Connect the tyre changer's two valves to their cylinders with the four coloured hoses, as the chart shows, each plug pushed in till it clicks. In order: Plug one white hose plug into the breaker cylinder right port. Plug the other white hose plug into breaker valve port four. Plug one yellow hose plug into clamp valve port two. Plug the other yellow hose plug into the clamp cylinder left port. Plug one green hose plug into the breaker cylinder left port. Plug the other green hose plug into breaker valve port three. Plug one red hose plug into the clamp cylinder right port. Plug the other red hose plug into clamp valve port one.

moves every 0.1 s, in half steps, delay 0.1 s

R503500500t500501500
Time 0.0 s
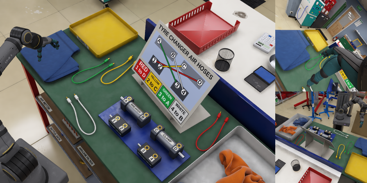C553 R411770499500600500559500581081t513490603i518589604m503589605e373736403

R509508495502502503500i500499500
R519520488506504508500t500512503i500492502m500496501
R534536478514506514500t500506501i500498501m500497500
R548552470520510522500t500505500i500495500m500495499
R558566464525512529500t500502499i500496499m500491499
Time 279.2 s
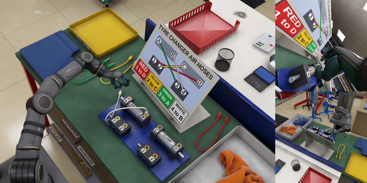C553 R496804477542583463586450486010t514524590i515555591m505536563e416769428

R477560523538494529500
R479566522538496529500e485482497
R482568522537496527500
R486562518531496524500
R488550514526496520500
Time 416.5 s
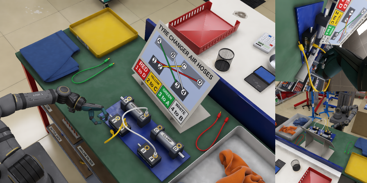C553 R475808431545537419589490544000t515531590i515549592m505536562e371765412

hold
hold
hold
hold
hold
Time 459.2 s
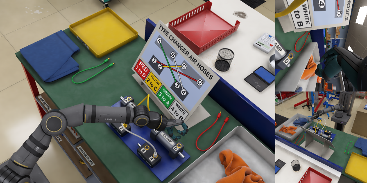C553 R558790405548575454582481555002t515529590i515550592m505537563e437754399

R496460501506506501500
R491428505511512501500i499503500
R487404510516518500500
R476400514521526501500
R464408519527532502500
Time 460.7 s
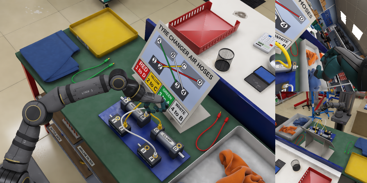C553 R527762417524594476596473490009t515524590i515554592m505537563e417749406

R390500541532540505500
R388502542531538504500
R402502537525532503500
R420502530521526504500
R449502520512516503500
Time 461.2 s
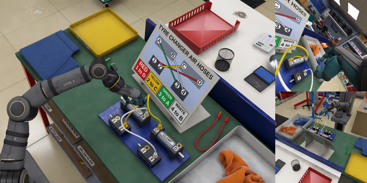C553 R508762425519598490591478464009t515524590i515554592m505537563e406750409

hold
hold
R499500498
hold
hold
hold
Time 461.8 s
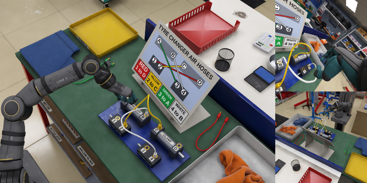C553 R501762427518598494588482456009t515524590i515554592m505537563e402750410

B502505500
B505515500
B508526499
R499500506500500500500 B511535499
R500500503 B513544499
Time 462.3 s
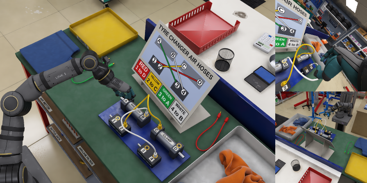C553 R498762436517598494588482456009t515524590i515554592m505537563e399750419

B516552499
B518558499
B520563499
B520565499
B521566499
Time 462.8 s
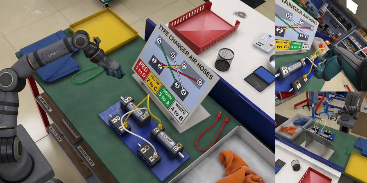C553 R488762462517598494588482456009t515524590i515554592m505537563e390750442

B520565499
B519563499
B518558499
B516551499
B514543499
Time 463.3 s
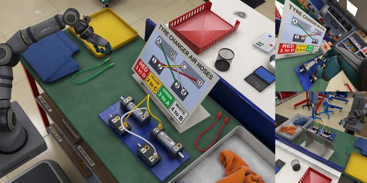C553 R474762496517598494588482455009t515524590i515554592m505537563e375750479

B511535499
B508525499
B504514500
hold
hold
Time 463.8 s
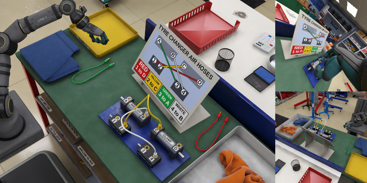C553 R470762507517598494588482455009t515524590i515554592m505537563e371750490

hold
hold
R498512507503502500500
R496528514506504501500
R491550527508508501500
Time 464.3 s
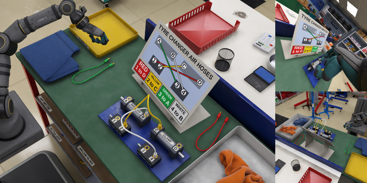C553 R470763507517598494587482455009t515524590i515554592m505537563e371750490

R489566537512512499500
R488580543513514500500
R489586541514516499500
R489588541516516500500
R491590540516516500500
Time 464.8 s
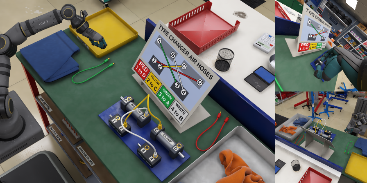C553 R468778516518598501583486445009t515524590i515554592m505537563e368757494

R496590537516514500500
R502592534516514500500
R506592533516516500500e507532512
R508594532516516500500
R510592533514514499500e513518507
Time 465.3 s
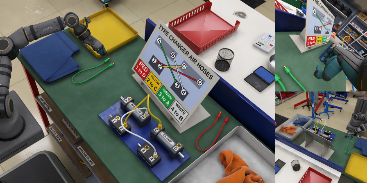C553 R467794522518598509577492437009t515524590i515554592m505537563e368763497

R511592530514514499500
R514592527513512500500e522512503
R515594526513512500500
R518594526512510499500e531518501
R519594524510510500500e536518500
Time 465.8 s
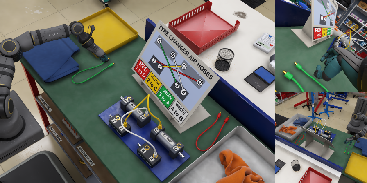C553 R470814529520597516571497429009t515524590i515554592m505537563e373768498

R516582520510508500500
R514564517e528514500
R509540508
R505520503503502500500
R503508500
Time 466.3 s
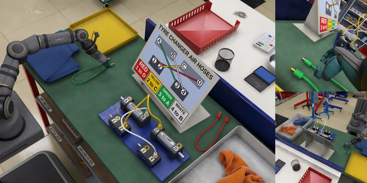C553 R472826532520596519568500427009t515524590i515554592m505537563e377771498

hold
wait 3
R501502502
R502504503
R504508505501502502500
R505510506
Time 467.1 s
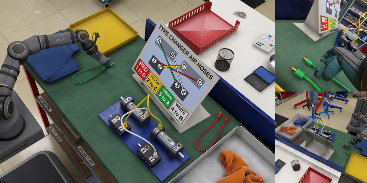C553 R473827533520596520568501426009t515524590i515554592m505537563e379771498

R506512508502502503500
R506514508502502503500
R505514506501502504500
R505514503501502504500
R502514503
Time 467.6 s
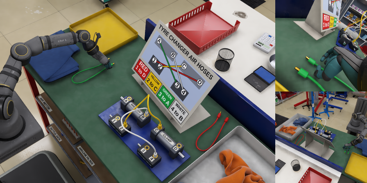C553 R473830534519596520567502425009t515524590i515554592m505537563e381773498

R503514500501502502500
R502516499
R502514499e506498498
R502512499
R502508499
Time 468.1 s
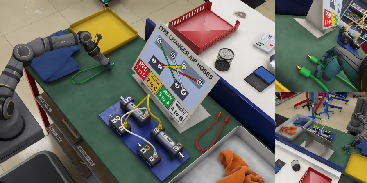C553 R474833535518596520566504425009t515524590i515554592m505537563e383774498

hold
hold
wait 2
R500496500
R500494500t500502500i500497500
Rt500505500i501495500
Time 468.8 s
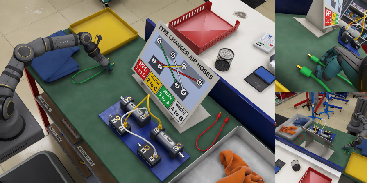C553 R474834535518596520566504425009t515524590i515554592m505537563e383774498

Ri501495500
Ri501495500
Ri500495500
Rt500502500i500495500
Rt500502500i500495499
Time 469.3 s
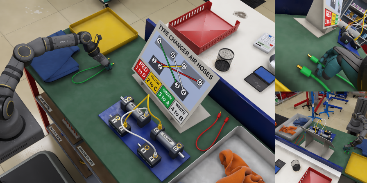C553 R474833535518596520566504425000t515529590i516547592m505537563e383774498

Rt500503500i501495499
Rt500504500i501495499
Rt500505500i501495498
Rt500502499i500498498
Rt501505497i501495496m500500498
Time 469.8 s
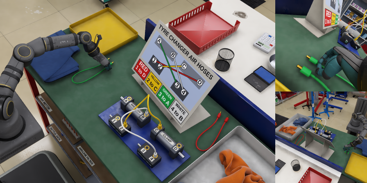C553 R474833535518596520566504425000t515531592i516544593m505537563e383774498

Ri501494496m500500497
hold
Rm500500497
hold
Rm500500497
R499498498
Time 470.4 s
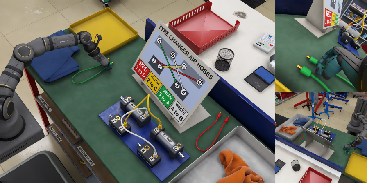C553 R474833535518596520566504425000t515531591i516544593m505537558e383774498

R500488500m500500497
R502474499
R502456499496496501500
R502444496488492501500m500501499
R503442490480484503500
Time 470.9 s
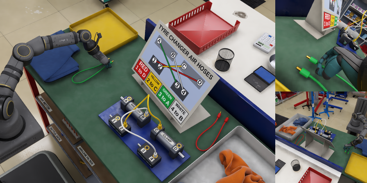C553 R474829535518596520566503425000t515531591i516544593m505537555e383773498

R506444482472480504500
R509450475468478505500
R511454469467476506500
R511458463467476506500
R513458459467474506500
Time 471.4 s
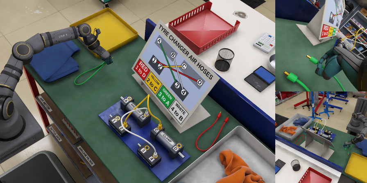C553 R475818530513599502577491437000t515531591i516544593m505538554e384769497

R514462453465474504500
R516464452465474504500
R517468454465476504500
R518470458464476506500
R519472462464476506500e501486494
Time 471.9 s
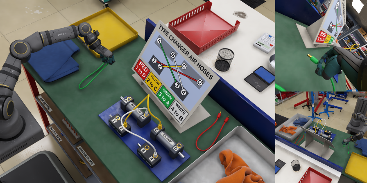C553 R477812521511598483586482452000t515531591i516544593m505538554e383766496

R518472465464476506500
R517472466465474504500
R515472468465474504500
R515472468465474504500
R517472466465476504500
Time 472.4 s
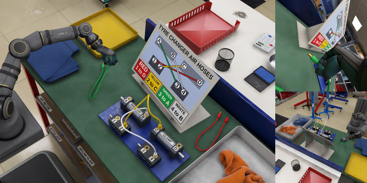C553 R480807514513592462593476473000t515530591i516544593m505538554e382764495

R518474465465476504500
R518476465465476504500
R520478464464474506500
R520480464464474506500
R521482463464474506500t500506497
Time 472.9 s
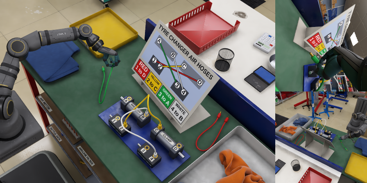C553 R484802507518581444597475495000t515530591i516544592m505538554e381762495

R521484463465474504500
R522486460465476504500t500504498i501496498
R523488459465476504500m500499501
R525490455465476504500m500499502
R526494452467474506500
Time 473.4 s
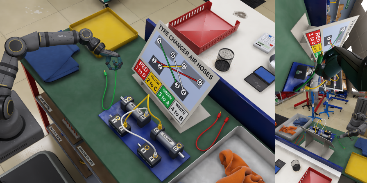C553 R489798498527565429596481518000t515530591i516544592m505537555e379760495

R527498448467474506500
R529498444465474504500m500500501
R533498438465474504500
R538498435465476504500
R539500433467476506500
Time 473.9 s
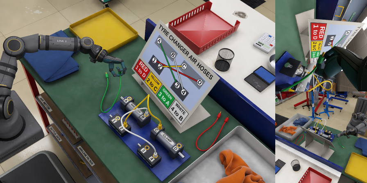C553 R495797487537549421592491538000t515530591i516544592m505537557e379759495

R542502434467476506500
R544502432468476505500
R542500434470478504500
R537500440475482504500
R530502454480486503500
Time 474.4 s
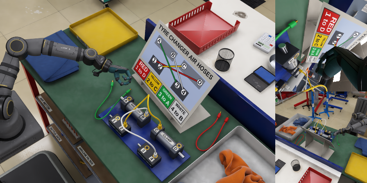C553 R503797476547535419586502551000t515532590i516542591m505537557e382760494

R519502470t500503499i500498498
Ri500497498m500500499
Rt500504498
R503500498500498500500m500501498
hold
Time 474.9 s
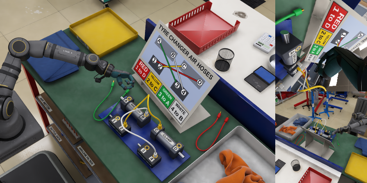C553 R506797471551529419583507555000t514533590i516541591m505537556e384761494

hold
Rm500500499
hold
R500498500
R497498502506504501500t501501499i500501499m500500501
R495498507514508502500t500496500i499507500m500500502
R491500515526514500500t500493501i498511501m500500505
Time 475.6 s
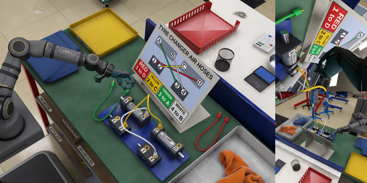C553 R506797471551531419584506555000t515533590i516543591m505537555e384760494

R489502519536518500500
R489504521541522501500
R487506523544524501500t500498500i500502500m500500502
R486508521545524502500m500500502
R486510521545524502500
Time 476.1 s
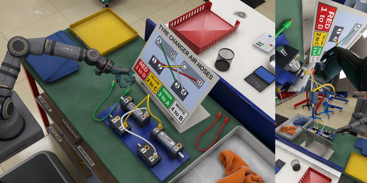C553 R503798475540550423590494544007t514526591i515553592m506537560e385756492

R488512520547524501500m500499502
R488514520547524501500
R488516517547524501500e509482483
R490518516545524502500
R490520513544524501500
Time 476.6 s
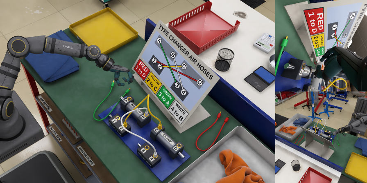C553 R500802480527574438596484523007t514525591i515553592m506536562e386752488

R490520513544524501500
R490522513546524500500
R491522515547524501500
R491526515547524501500
R494528515545524502500
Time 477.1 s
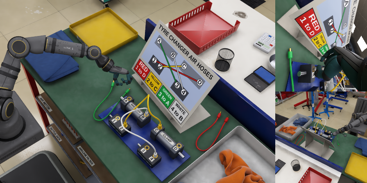C553 R497807484519590460598480502007t514525591i515553592m506536562e388750486

R494532515545524502500
R496538514545524502500
R496542511547524501500
R498546507546524500500
R500552503546524500500
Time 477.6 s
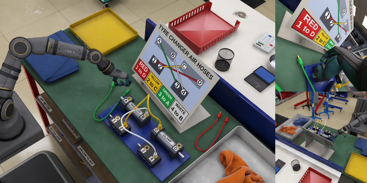C553 R496815487514598486597484480007t514525591i515553592m506536562e390749485

R502556496544524501500
R504556492540522502500
R503550490531516501500
R502534493521510501500
R501520494
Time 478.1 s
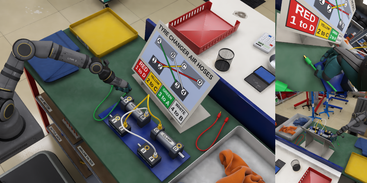C553 R496824487513599507593491465007t514525591i515553592m506536562e393749483

hold
hold
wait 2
R502502499
R503504500500498500500
R505508503500496500500
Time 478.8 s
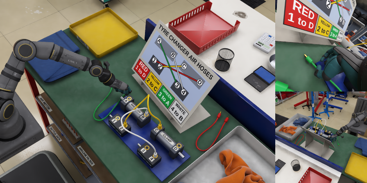C553 R496826487513599510593492464007t514525591i515553592m506536562e394749482

R505512506503492500500
R505514506503492500500
R507514505503492500500
R505514503503492500500
R505514503503492500500
